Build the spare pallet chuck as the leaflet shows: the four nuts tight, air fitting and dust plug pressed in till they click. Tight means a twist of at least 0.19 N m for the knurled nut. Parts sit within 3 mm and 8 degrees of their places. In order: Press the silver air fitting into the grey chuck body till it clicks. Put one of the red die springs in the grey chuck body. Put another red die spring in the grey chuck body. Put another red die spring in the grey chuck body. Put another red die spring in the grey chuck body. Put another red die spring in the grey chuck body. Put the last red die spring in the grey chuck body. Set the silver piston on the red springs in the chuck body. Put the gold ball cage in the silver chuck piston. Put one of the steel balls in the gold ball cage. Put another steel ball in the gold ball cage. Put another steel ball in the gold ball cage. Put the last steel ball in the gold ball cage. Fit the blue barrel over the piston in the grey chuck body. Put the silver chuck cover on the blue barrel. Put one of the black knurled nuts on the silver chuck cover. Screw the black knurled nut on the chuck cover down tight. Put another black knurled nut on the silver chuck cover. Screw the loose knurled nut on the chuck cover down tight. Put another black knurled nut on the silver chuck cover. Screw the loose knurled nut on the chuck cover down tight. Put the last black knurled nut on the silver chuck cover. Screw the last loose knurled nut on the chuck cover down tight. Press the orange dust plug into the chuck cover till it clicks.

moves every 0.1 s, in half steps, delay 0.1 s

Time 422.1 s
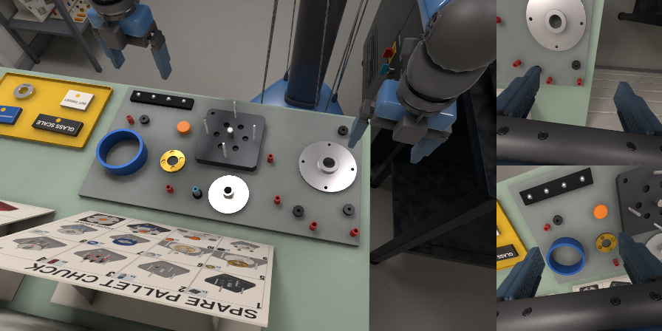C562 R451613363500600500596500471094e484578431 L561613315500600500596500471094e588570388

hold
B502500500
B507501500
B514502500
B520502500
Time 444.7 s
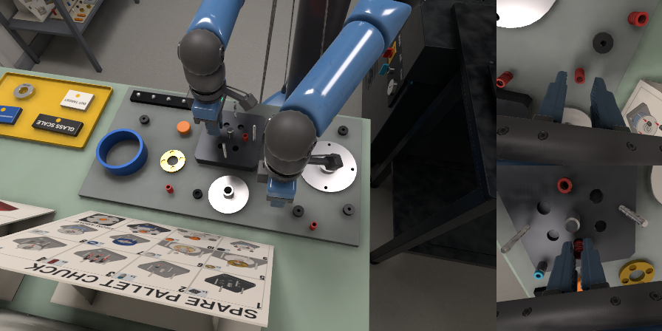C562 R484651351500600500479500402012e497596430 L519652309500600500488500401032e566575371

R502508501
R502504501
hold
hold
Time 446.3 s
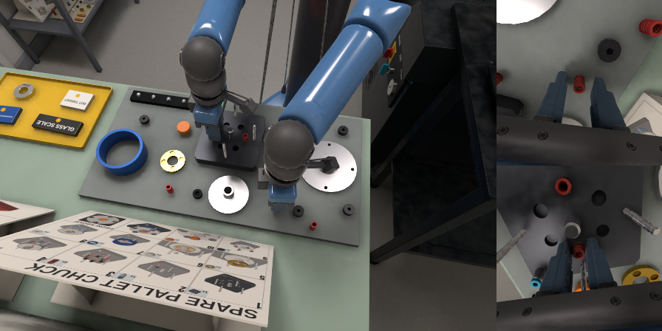C562 R484655351500600500479500402022e497596430 L519658309500600500496500400030e565573369

hold
hold
hold
R500486500500500500512
R500468500 L499498502
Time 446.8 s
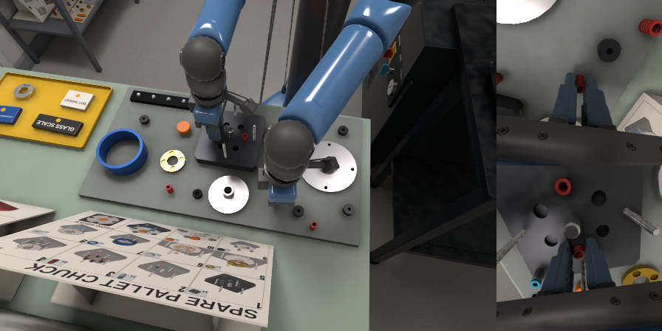C562 R484655351500600500479500402020e497596430 L519658309500600500496500400013e565573369

R500446500 L496494507500498500500
R500430500500498500500 L491490516500496500500
R494432494500490500500 L481486528500494500500
R485446487503476499500 L473480540500492500500
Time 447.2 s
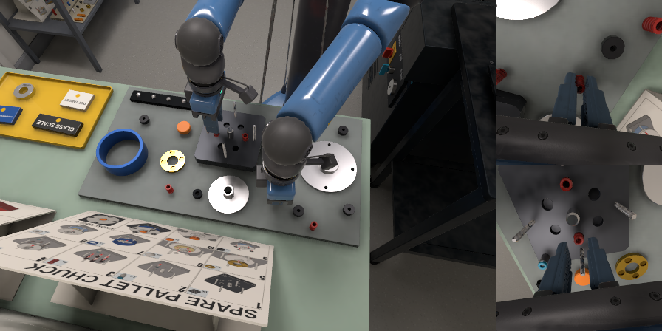C562 R484644351500600499480499402031e497596429 L518657310500600500498500400013e565574371

R474468473503456499500 L468476544500490500500
R463490460500438500500 L466478543501490498500
R456506456500428500500 L467482546501490498500
R454516455500424500500 L467484546502488501500
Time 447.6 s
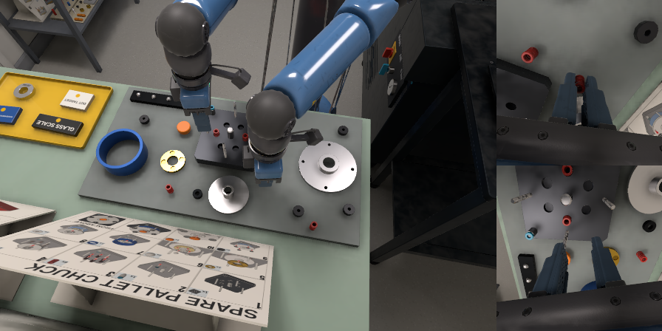C562 R478636345500600500512500401032e494594422 L511652320500600500505499400013e564578378

R455522453500424500500 L467490546502488501500
R455524453499424502500 L467494546500490500500
R454524455499422502500 L467496546500490500500
R456524456498424499500 L467500546500490500500
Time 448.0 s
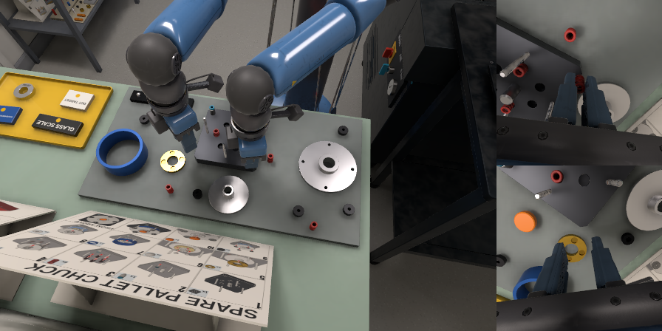C562 R468641335500600501565500424032e489589411 L504650330500600500514500401013e562580383

R459524458498432499500 L470504540500490500500
R465520464499442502500 L476508534502492501500
R476512474499458502500 L483508525502494501500
R486506485499474502500 L491506516
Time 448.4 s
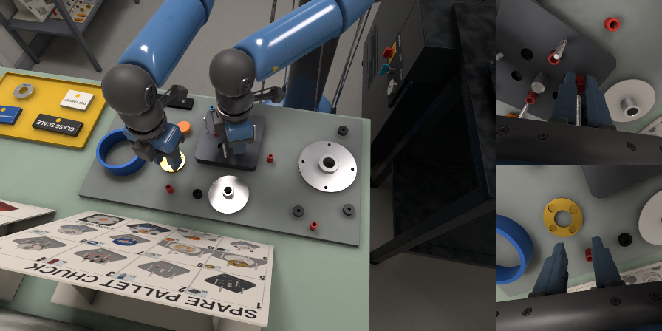C562 R459646326500600501595500467032e484582401 L497650339500600500521500402013e560581387

R494502494499488502500 L496502507
hold
hold
hold
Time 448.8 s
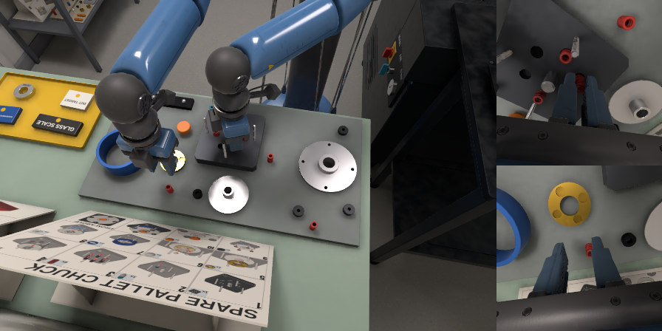C562 R457647323500600500598500479032e482580399 L496651341500600500522500403013e559581388

L500502500
L500504500
L500506500
L500508500
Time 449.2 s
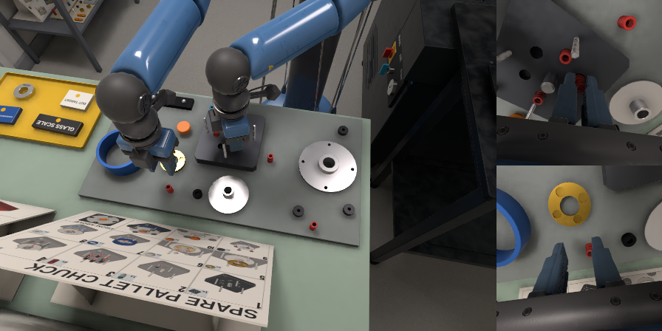C562 R457647323500600500598500479032e482580399 L496652341500600500522500402013e559581388

L500506500
hold
hold
L500506500
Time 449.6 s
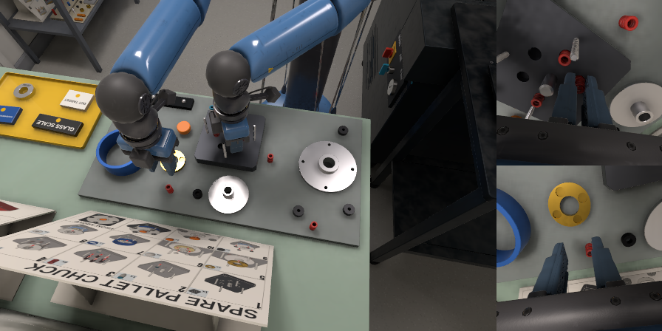C562 R457647323500600500598500479032e482580399 L496653341500600500522500402013e559580388

L500514500500500500510
L500510500500500500507
hold
hold
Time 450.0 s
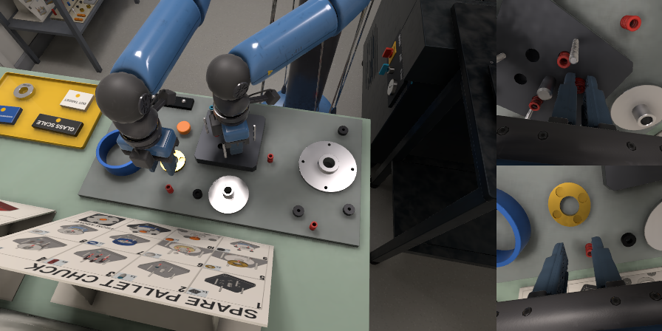C562 R457647324500600500598500479032e482580399 L496655341500600500522500402013e558580387

hold
hold
hold
hold
R501502498 L500480500
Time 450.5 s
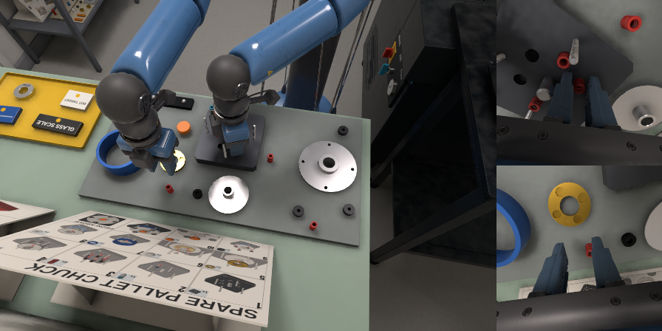C562 R457647323500600500598500479032e482580399 L496655341500600500522500402020e559580387

R502506497 L501464498
R501510494 L510470490500504500500
R503512490 L523484476500512500512
R503508488 L543492453500522500500
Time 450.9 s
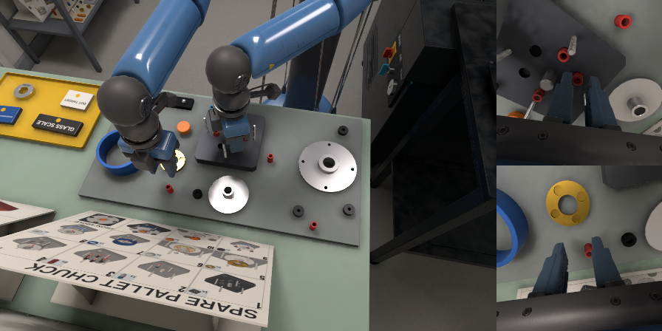C562 R457649323500600500598500479032e482579398 L496650340500600500521500402020e560581387

R501502487 L560498436500532500500
R504502486 L568502426500536500500
R504504486 L570502423498538499500
R503506488 L571504421498538499500
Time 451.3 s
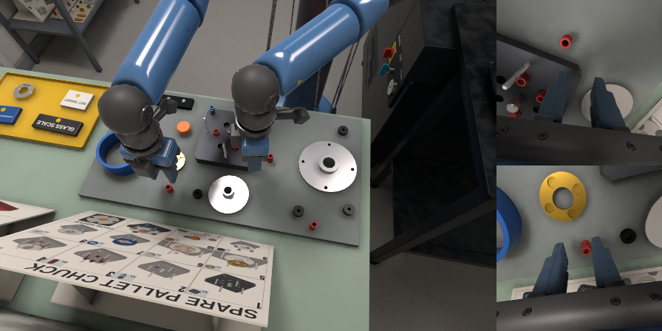C562 R458650320500600500598500479032e482576394 L509649327500600500499500400032e565581382

R502506489 L571506421500538500500
R502506489 L571508421500538500500
R503506490 L568508422498538499500
R502504492 L563508430498534499500
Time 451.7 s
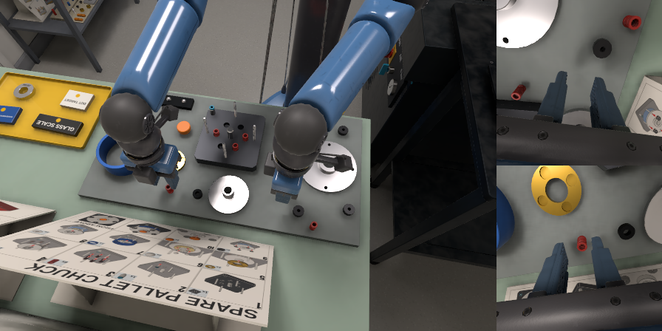C562 R458652317500600500598500479032e481573391 L525651309499600501470500405032e570578373

R500502496 L555506441498530499500
L539504460498520499500
L523500476500512500500
L510498490
